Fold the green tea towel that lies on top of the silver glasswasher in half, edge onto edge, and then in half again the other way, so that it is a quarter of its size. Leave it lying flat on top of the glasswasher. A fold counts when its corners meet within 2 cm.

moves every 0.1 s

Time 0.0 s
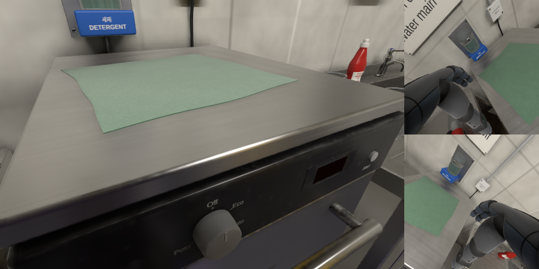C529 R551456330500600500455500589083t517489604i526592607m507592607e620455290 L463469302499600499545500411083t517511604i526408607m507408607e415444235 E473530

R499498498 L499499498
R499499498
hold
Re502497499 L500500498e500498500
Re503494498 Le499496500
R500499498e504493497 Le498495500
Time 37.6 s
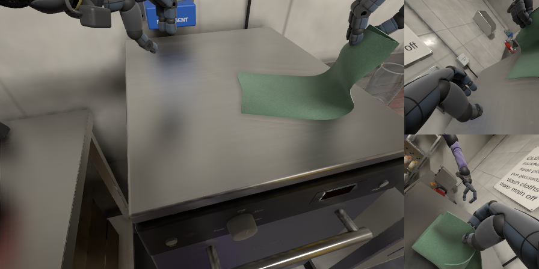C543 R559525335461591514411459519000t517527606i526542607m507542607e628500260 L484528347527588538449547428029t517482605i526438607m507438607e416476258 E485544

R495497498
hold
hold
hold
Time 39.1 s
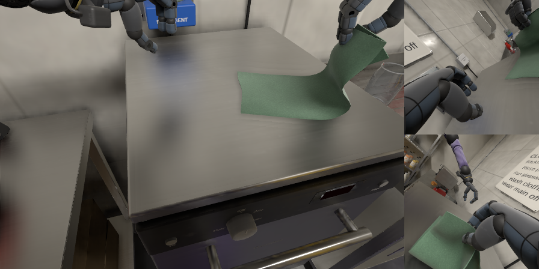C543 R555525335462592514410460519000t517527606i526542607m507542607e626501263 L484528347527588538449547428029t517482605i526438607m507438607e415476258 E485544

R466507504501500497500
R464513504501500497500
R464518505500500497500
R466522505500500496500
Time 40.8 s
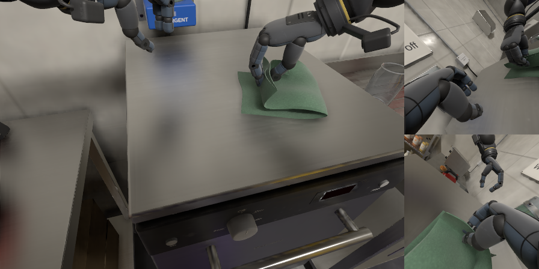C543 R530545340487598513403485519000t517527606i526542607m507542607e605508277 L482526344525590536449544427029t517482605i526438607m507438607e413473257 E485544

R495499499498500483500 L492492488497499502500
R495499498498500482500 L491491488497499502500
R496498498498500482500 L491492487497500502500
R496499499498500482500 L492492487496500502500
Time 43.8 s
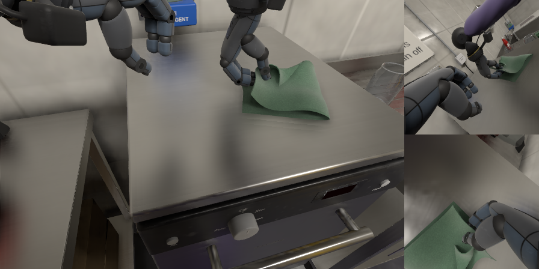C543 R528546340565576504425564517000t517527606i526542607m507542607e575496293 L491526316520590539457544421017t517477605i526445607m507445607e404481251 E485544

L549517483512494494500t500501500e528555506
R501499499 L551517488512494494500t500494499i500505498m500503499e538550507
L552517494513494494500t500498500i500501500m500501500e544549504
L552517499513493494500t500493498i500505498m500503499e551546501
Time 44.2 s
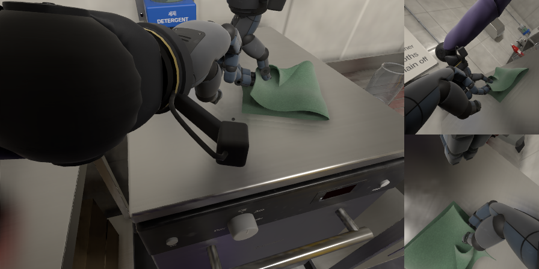C543 R528546340565576504425564517000t517527606i526542607m507542607e574496293 L511533314523581554468559426012t517474605i526447606m507447606e417497253 E485544

L551516504511494495500t500500501i500498501m500498501e555537500
L550515509509496496500e555525500
L544515514e551520497
L536514518502500499500i500499500m500499500e546520491
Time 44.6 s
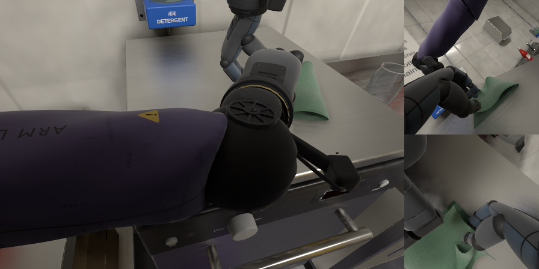C543 R528546340565576504425564517000t517527606i526542607m507542607e574496293 L531540319524573564475568431014t517475606i526445607m507445607e440510252 E485544

L525514518501500500500e537517490
Re499497502 L516515515e529509493
L507513510
L502509505
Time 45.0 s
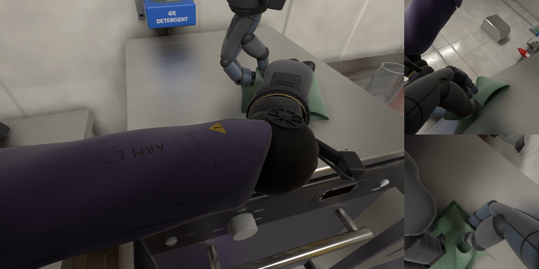C543 R528546340565576504425564517000t517527606i526542607m507542607e574495293 L537546326524573564475568431014t517475606i526445606m507445606e453515249 E485544

hold
L499501499
hold
hold
Lt500503500
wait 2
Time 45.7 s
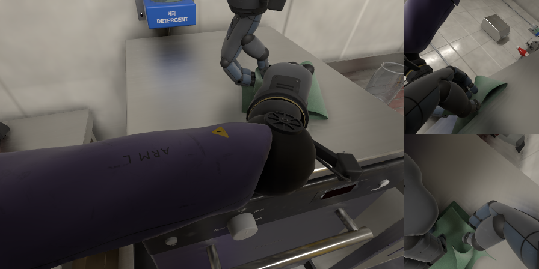C543 R528546340565576504425564517000t517527606i526542607m507542607e575495293 L538546326524573564475568432012t517473605i526445606m507445606e454515248 E485544

hold
R499498498500500503500t503533484i500479485m500487492 Lt499504501
R499498498501500506500t502522492i500490492m500496496
R500500499501500508500t500506498i500506498m500509499
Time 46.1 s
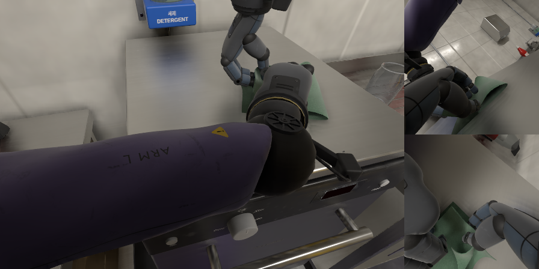C543 R527546340560579505421559517000t517528606i526544607m507544607e577495293 L538546326524573564475568431013t517474605i526445606m507445606e454515249 E485544

R501501500501500508500t500498500i500512499m500511499
R502501503501501508500i500512499m500512499 Lt500504501
R501500506501500507500t499494500i500510499
R501499509501500504500t500497500i500503500m500503500 L499499498
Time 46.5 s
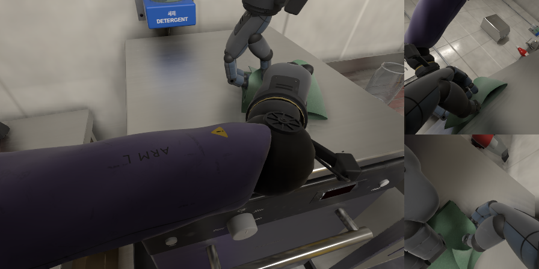C543 R528547343551586506415550518015t517526606i526557606m507557606e581497291 L538546326524573564475568431014t516475606i526445606m507445606e454515249 E485544

R501499511t500499500
R500498513500500500500m500498500
R500498514t500505499i500499499m500499500
R500498514t500510497i500496498m500498499 Lt501504500
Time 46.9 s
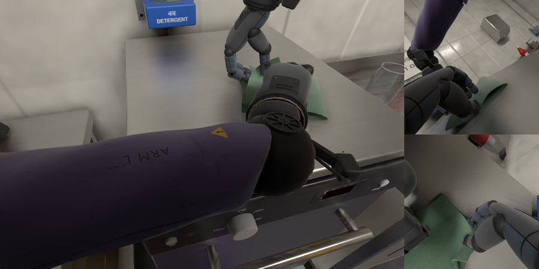C543 R529547349551586505415550518013t517527605i526555606m507555606e577495292 L538546326524573564475568431014t516474606i526445606m507445606e454515248 E485544

R500499514t501511497i500494498m500498499
R499498512t501507498i500496498
R500498510i500497499
R500498505t500500501i500499500
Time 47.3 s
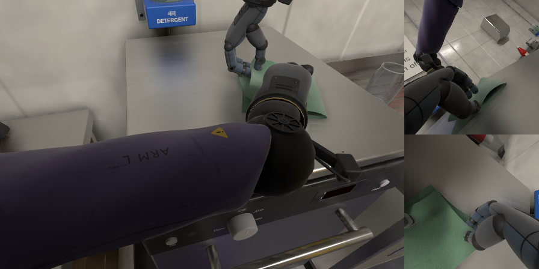C543 R529547355551586505415550518003t518534603i526553605m507553605e571493294 L538547326524573564475568431014t517475605i526445606m507445606e454515248 E485544

Rt499499501i500500501m500502501 Lt501503501
Rt499498501i500501501
Rt499498501m500501501
Lt500503501
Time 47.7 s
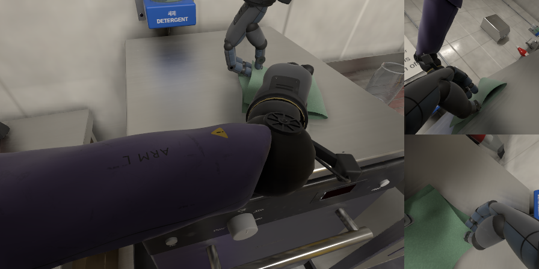C543 R529547355551586506415550518007t517531605i526554606m507554606e571493294 L538546326524573564475568431014t517475605i526445606m507445606e454515248 E485544

Rt500498500
Rt500494500i500501500m500501500
Lt500503501
R501499498500500499500t500495501
R503500498500500497500
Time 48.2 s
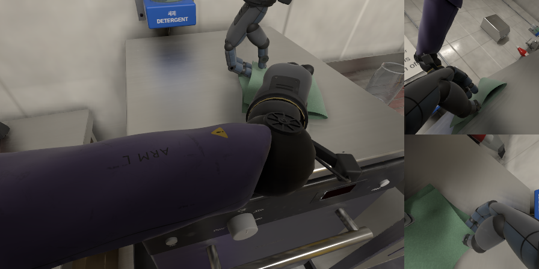C543 R529547355552585505416551518014t517526605i526555606m507555606e571493294 L538546326524573564475568431014t517475606i526445606m507445606e454515248 E485544

R505500498500500496500
R505499497499500496500
R505499497499500496500
R502498498500500498500
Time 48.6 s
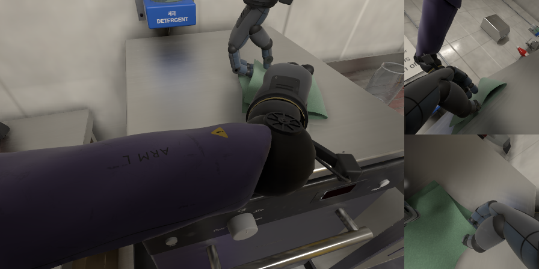C543 R531547354557582505419555517014t517525606i526555606m507555606e570493294 L538546326524573564475568431014t517474606i526445606m507445606e454515248 E485544

hold
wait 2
Rt500506500i500496500m500496500 Lt501504501
R499499498
Rt500506500i500496500m500496500
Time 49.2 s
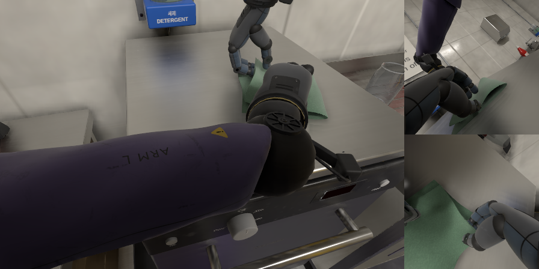C543 R531547355557582505418555517008t517529606i526553606m507553606e570493294 L538546326524573564475568431014t517475606i526445606m507445606e454515248 E485544

Rt500505499i500496500m500496500
Rt500505500i500496501m500496501
Rt500505500i500496500m500496500
Ri500495500m500495500
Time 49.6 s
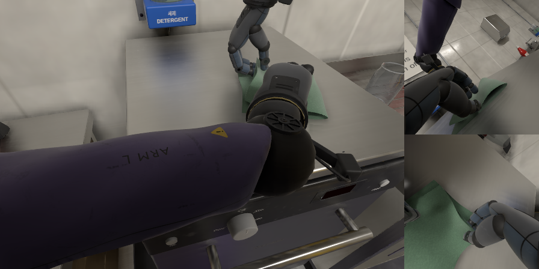C543 R531547355557582505418555517002t517532606i526549607m507549607e570493294 L538546326524573564475568431014t517475606i526445606m507445606e454515248 E485544

Rt500507499i500493499m500493499
Rt500502499
Ri500498499m500492499
Rt500511496i500493496m500494497 Lt500503500
Rt502525491i500485492m500491495
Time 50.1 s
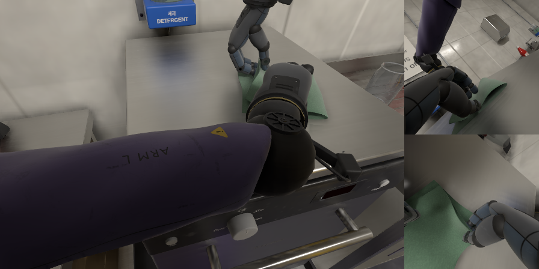C543 R531547355557582505418555517000t517531607i526547608m507547608e570493294 L538546326524573564475568431014t517475606i526445606m507445606e454515248 E485544

Rt504536483i500478486m500487493
Rt504538479i500476484m500485492
hold
R499498498
hold
R498497498
R496497498
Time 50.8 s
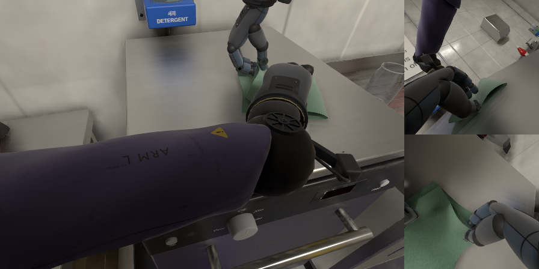C543 R531547354557582505418555517000t517532607i526547608m507547608e570492294 L538546326524573564475568431014t517475605i526445606m507445606e454515248 E485544

R495497497
R494497496
R493496495
R493497495
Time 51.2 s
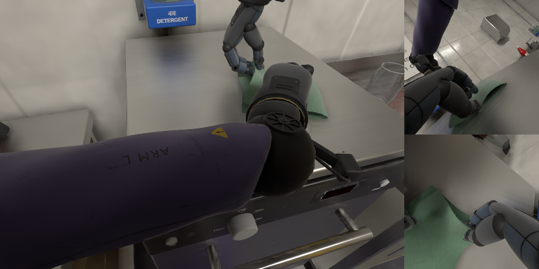C543 R528546354557582505418555518000t517532607i526547608m507547608e569492294 L538546326524573564475568431014t517475605i526445606m507445606e454515248 E485544

R494499496
R496500497
hold
R499498498
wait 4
R499498498
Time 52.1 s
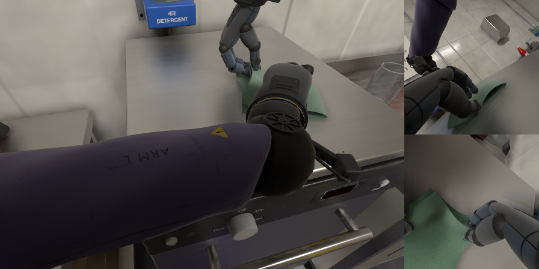C543 R527546353557582505418555517000t517532607i526547608m507547608e568492294 L538546326524573564475568431014t517475605i526445606m507445606e454515248 E485544

Lt500503501
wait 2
R497498498
R495498499
R494499499
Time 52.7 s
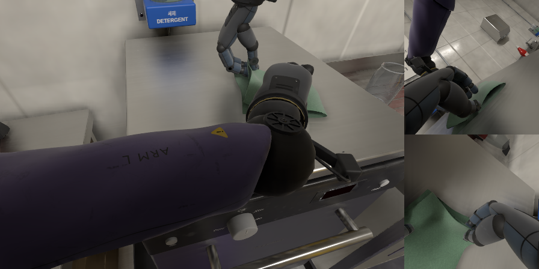C543 R526546353557582505418555517000t517532607i526547608m507547608e567492294 L538546326524573564475568431014t517474606i526445606m507445606e454515248 E485544

R495499499
R497499498
hold
hold
hold
